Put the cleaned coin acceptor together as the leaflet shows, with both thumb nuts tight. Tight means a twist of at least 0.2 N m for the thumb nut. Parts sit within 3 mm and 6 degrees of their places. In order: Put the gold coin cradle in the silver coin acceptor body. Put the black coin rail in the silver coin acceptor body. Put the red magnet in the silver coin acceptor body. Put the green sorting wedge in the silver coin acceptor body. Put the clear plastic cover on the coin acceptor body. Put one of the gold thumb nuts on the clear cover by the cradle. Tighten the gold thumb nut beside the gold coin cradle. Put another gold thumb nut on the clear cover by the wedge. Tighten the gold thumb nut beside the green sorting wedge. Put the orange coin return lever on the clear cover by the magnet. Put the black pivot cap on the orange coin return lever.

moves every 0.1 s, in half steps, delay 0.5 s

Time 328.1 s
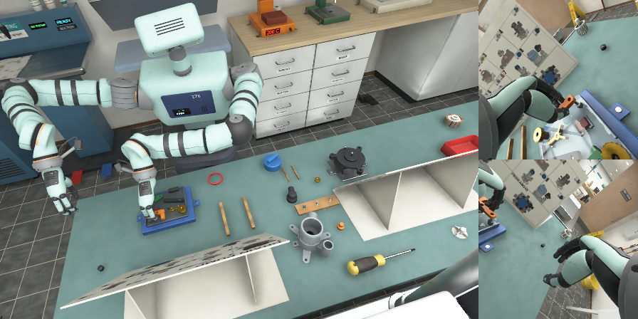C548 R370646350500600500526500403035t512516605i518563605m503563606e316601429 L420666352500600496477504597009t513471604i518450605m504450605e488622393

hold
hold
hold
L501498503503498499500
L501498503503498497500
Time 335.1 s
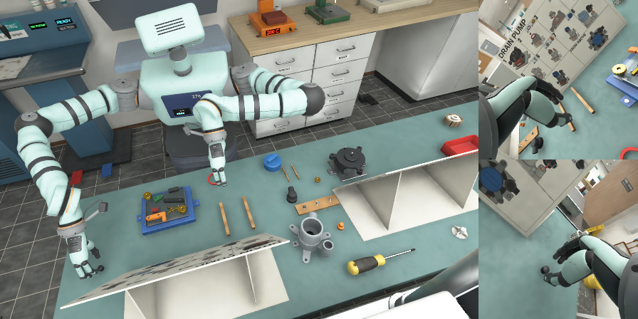C548 R384674317500600500517500402031t513518605i518560605m503561605e336612398 L473649370500600500478500598029t512481604i517440606m504440605e541611408

R501512503t500502500i500498500m500498500e509502493
R501512503t500505499m500498499
R503512503t500502500m500499500
R503512503
R501510503
R499506502
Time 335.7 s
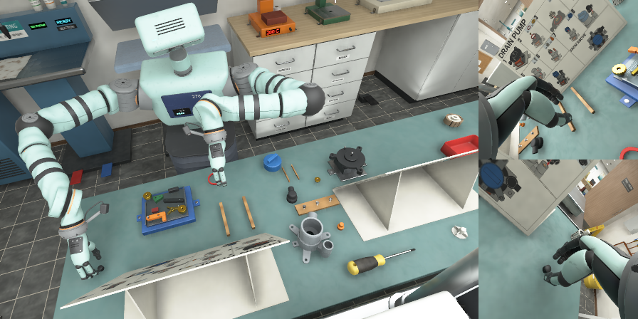C548 R384677317500600500517500401029t513519605i518560605m503560605e336613398 L473649370500600500478500598029t512481604i517440606m504440605e541611408

R499502502
R501500503
hold
R501496503
hold
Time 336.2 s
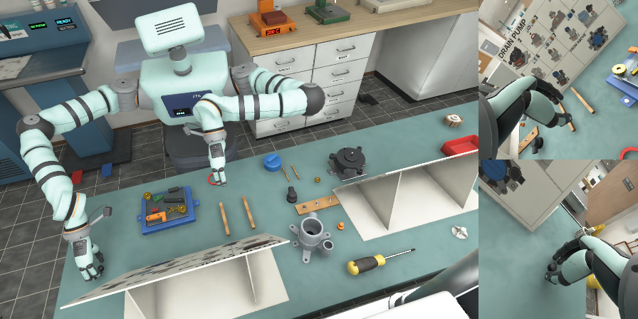C548 R384680317500600500517500402026t513521605i518559605m503559605e337614397 L473649370500600500478500598029t512481604i517440606m504440605e541611408

Rt500503500i500498500m500497500
Rt500505500i500496500m500495500
Rt500505500i500496500m500495500
Rt500505500i500495500m500494500
Rt500505500i500495500m500494500
Rt500505500i500495500m500494500
Rt500505500i500495500m500494500
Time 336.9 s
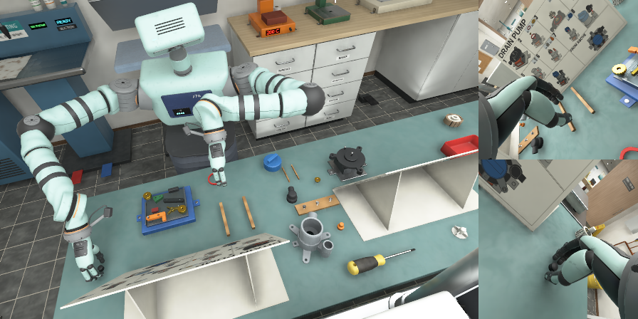C548 R384681317500600500517500402023t513522605i518557605m503557605e337614397 L473649370500600500478500598029t512481604i517440606m504440605e541611408

Rt500502499i500499500m500498499
Rt500507497i500497498m500498498
Rt501512496i500495498m500497498
Rt501514495i499493497m500496498
Rm501495498
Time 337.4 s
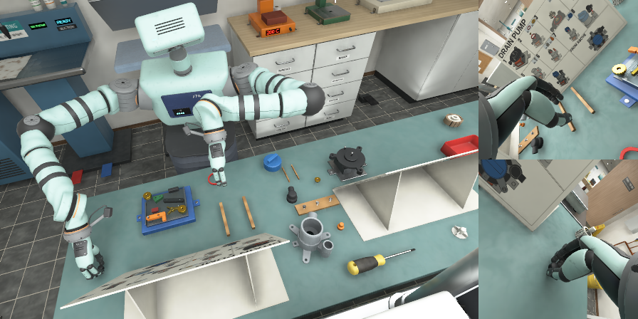C548 R384681317500600500517500402010t513528605i518551606m503549606e337614397 L473649370500600500478500598029t512481604i517440606m504440605e541611408

Rt500508497i499495498m501496498
Rt500507498
hold
Ri500495499
hold
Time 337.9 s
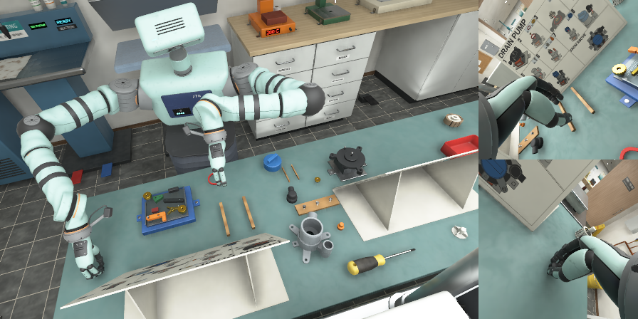C548 R384681317500600500517500402007t513530604i518550605m503549606e337614397 L473649370500600500478500598029t512481604i517440606m504440605e541611408

hold
R501494503
R499492502
R499488502
R501482503
